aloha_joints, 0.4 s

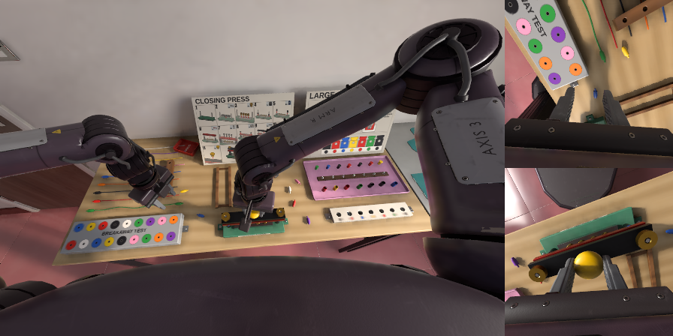R joints 106 10 -118 119 -60 2 -153, 322 -10 141, 0 0 -100, 19 98 0, 40. L joints 113 65 -128 126 -71 -2 -149, 365 274 157, 0 0 -100, 90 -43 0, 42. Torso joints 793. Base. Head -2 56. Camera 126 0 692, 55 -2 -83, -3 -100 0
[1.968, 1.143, -2.231, 2.195, -1.234, -0.037, -2.592, 0.38, 1.845, 0.169, -2.065, 2.077, -1.051, 0.029, -2.676, 0.37, 0.793, 0.000, 0.000, 0.000, -0.028, 0.981]

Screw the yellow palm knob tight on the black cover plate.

[1.968, 1.142, -2.231, 2.192, -1.233, -0.036, -2.593, 0.38, 1.838, 0.167, -2.072, 2.071, -1.046, 0.020, -2.680, 0.01, 0.793, 0.000, 0.000, 0.000, -0.030, 0.981]
